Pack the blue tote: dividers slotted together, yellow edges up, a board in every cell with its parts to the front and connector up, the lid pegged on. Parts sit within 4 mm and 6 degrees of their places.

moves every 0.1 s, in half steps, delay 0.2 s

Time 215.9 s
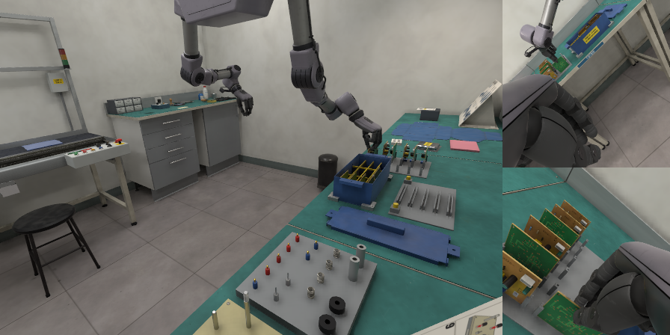C521 R626585514504600497582495443000t515540625i521554626m505553625r489540566l473538559e548506479 L488557614510599498431509572008t515465624i521442625m505442625r489460566l473462559e431499567

Rm500484491r500500497l500500498
R500494500l500500498
R500488500r500500497l500500498
R501480499m500485491r500501497l500501498
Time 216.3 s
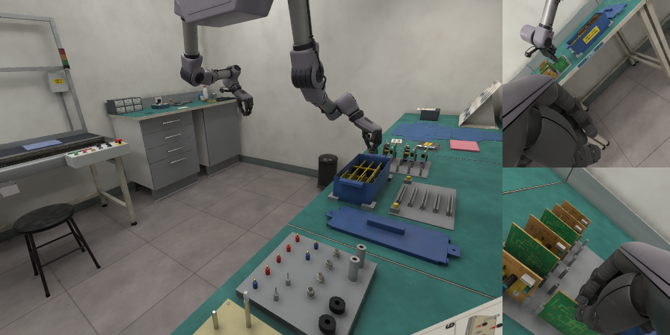C521 R626585514504600497582495443000t514543624i521554625m505553624r489540562l473538556e548506479 L488557614510599498431509572008t515465624i521442625m505442625r489460566l473462559e431499567

R501476499
R500470500r500501497l500501498
R500468500
R500466500
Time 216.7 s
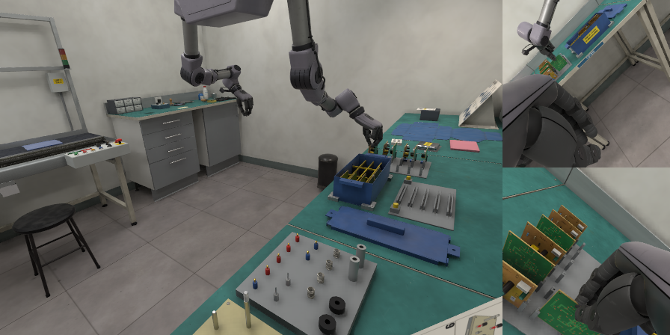C521 R627581514504600498582495443000t514543624i521554625m505553624r488541558l473539553e547506478 L488557614510599497431509572008t515465624i521442625m505442625r489460566l473462559e431499567

R499460499i499482491r500501499l500501499
R499452499
R500444497
R501446499499498501500
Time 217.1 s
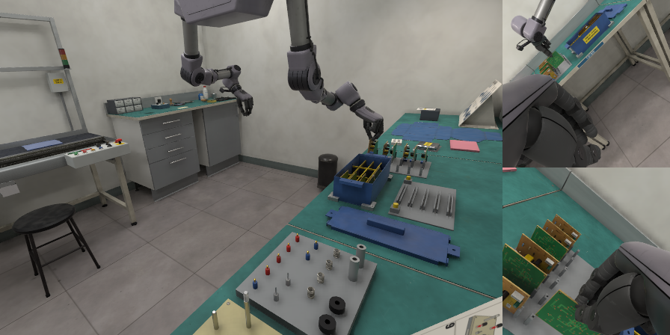C521 R626573514504600498582495443000t514543624i521553625m505553624r488542556l472539552e545507476 L488557614510599497431509572008t515465624i521442625m505442625r489460566l473462559e431499567

R500452497499494501500
R500470492499484499500
R498488484499474499500
R497498480500466500500
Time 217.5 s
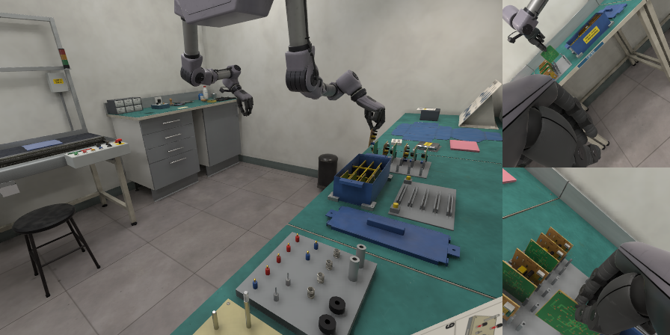C521 R626563513504600497584495445000t514543624i521553625m505553624r488542556l472540551e543508474 L489557614510599497431509572008t515465624i521442625m505442625r489460566l473462559e431499567

R498500482500464500500
R498500482501464499500
R498500482501464499500
R497500480500464500500
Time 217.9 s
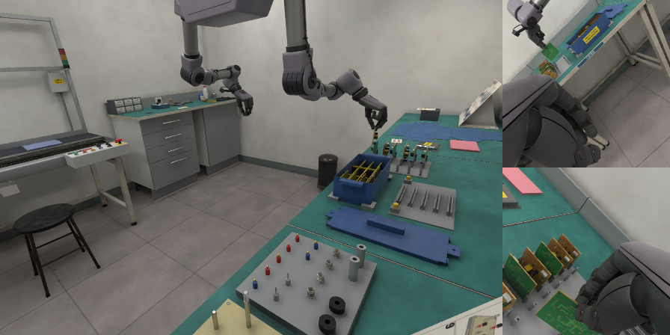C521 R626562509505600498594495467000t514543624i521553625m505553624r488542556l472540551e539509466 L488557614510599497431509572008t515465624i521442625m505442625r489460566l473462559e431499567

R495500482500464500500
R495498482501464499500
R495498482501464499500
R498498482500464500500
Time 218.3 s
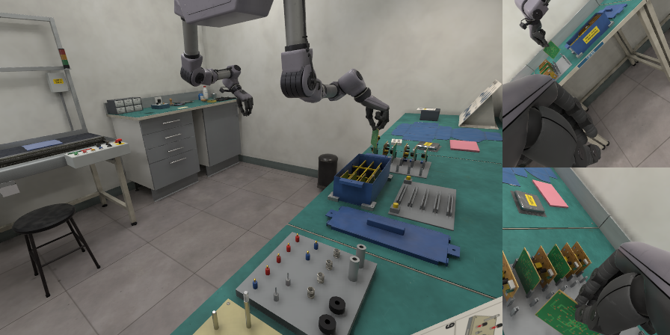C521 R625562506506600499600494492000t514543624i521553625m505553624r488542556l472540551e536510456 L488557614510599497431509572008t515465624i521442625m505442625r489460566l473462559e431499567

R498500482500464500500
R498500482500464500500
R498500479500464500500
R498500482503464500500
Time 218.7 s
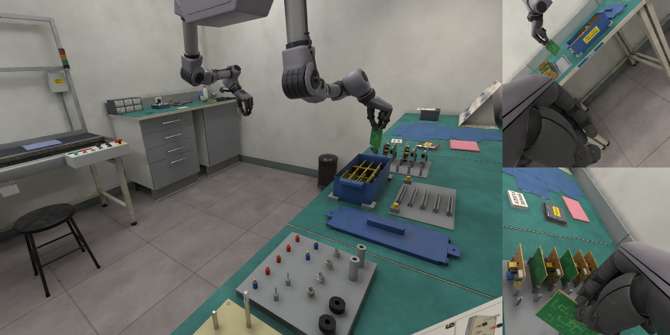C521 R625562502506600501598494518000t514543624i521553625m505553624r488542556l472540551e536509445 L489557614510599497431509572008t515465624i521442625m505442625r489460566l473462559e431499567

R498502482503464500500
R498502482500464500500
R500500480500464500500
R500498480500464500500
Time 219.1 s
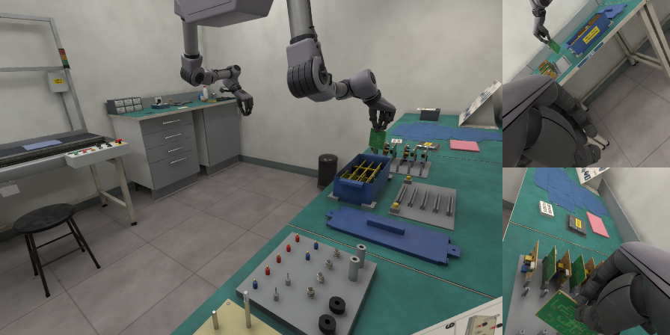C521 R624562498506600503590494542000t514543624i521553625m505553624r488542556l472540551e539507434 L488557614510599497431509572008t515465624i521442625m505442625r489460566l473462559e431499567

R498500479501464501500
R497500480503464500500
R497502480503464500500
R497500480500464500500
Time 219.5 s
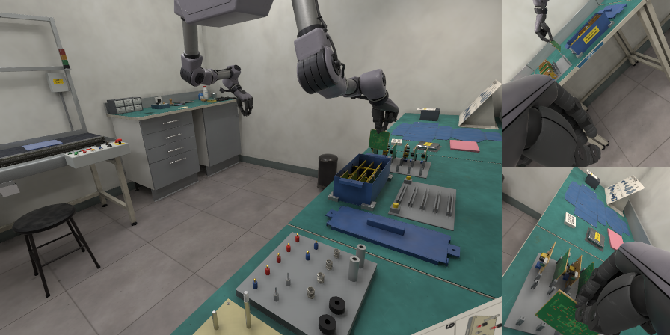C521 R624562495505600504577494564000t514543624i521553625m505553624r488542556l472540551e544503423 L488557614510599497431509572008t515465624i521442625m505442625r489460566l473462559e431499567

R498500482500464500500
R500500480501464501500
R498500479501464501500
R498500479501464501500
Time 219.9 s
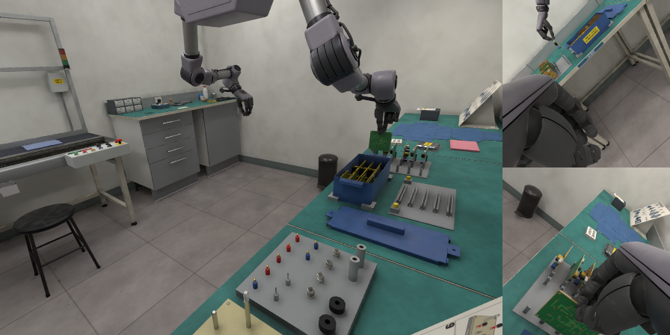C521 R623562491504600506558493581000t514543624i521553625m505553624r488542556l472540551e550497414 L488557614510599497431509572008t515465624i521442625m505442625r489460566l473462559e431499567

R497502480501462501500
R497502480500464500500
R497502480500464500500
R497502480501464501500
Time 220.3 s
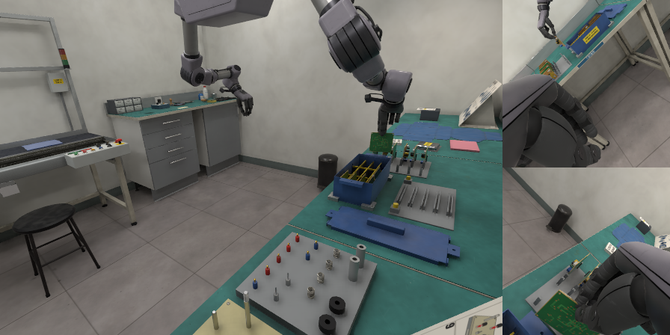C521 R622563487502600507535492593000t514543624i521553625m505553624r488542556l472540551e559490407 L488557614510599497431509572008t515465624i521442625m505442625r489460566l473462559e431499567

R500500480501464501500
R501500482501464501500t507532482r500501500
R498500482501464501500
R498500482501462501500
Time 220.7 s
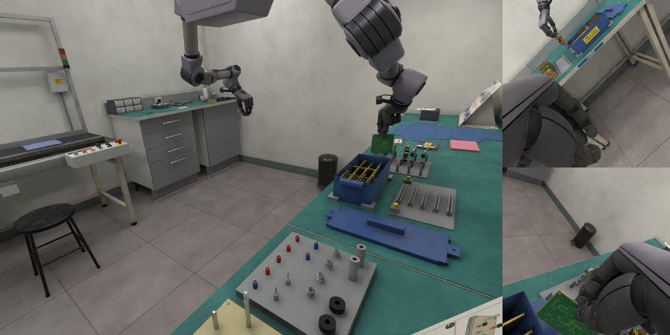C521 R622563483501600508510492599000t514543624i521553625m505553624r488542556l472540551e567484404 L489557614510599497431509572008t515465624i521442625m505442625r489460566l473462559e431499567

R500500480501462501500
R500500480501464501500
R498500482501464501500
R497502483501464501500
